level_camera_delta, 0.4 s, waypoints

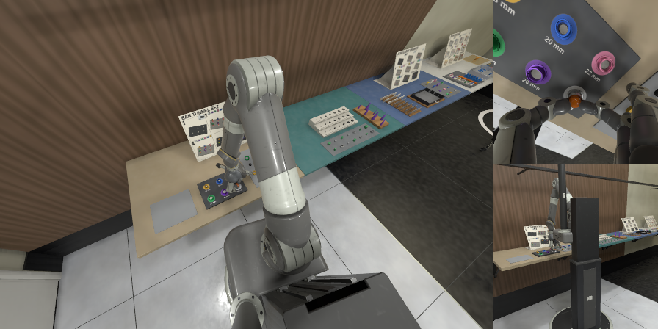R -53 832 443, 8 100 -3, 48 -2 88, 13, tips 0 -20 158, 30 98 176, 0 16 160, -30 103 173. Base. Camera 871, 0 82 57, 100 0 0

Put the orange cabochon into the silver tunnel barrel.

R500502499504500509487t500504498i500500500m500494497r500506496 B500500501
